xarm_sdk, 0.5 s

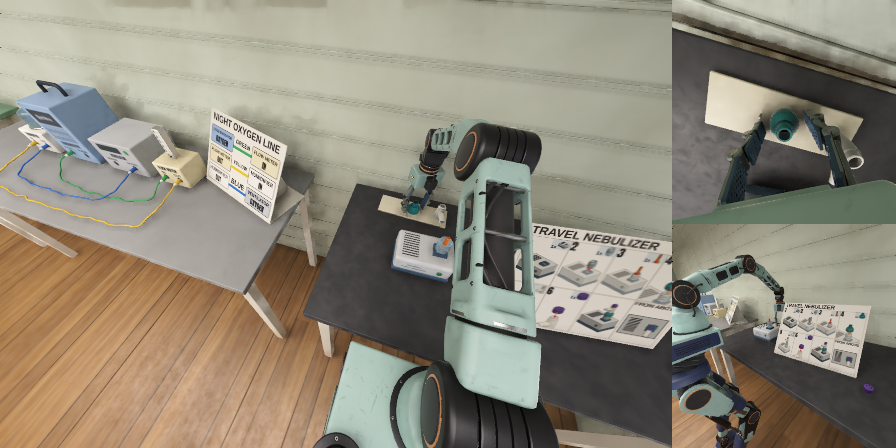R 674 70 33, 0 0 -100, 51 -86 0, 68. Base. Camera -9 159 708, 58 20 -79, 32 -95 0
arm.set_servo_cartesian([674.1, 69.7, 32.7, -180.0, 0.2, 30.5])
arm.set_gripper_position(417)
base.move(0.0, 0.0, 0.0)

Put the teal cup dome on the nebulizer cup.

arm.set_gripper_position(160)
base.move(0.0, -0.2, 0.0)
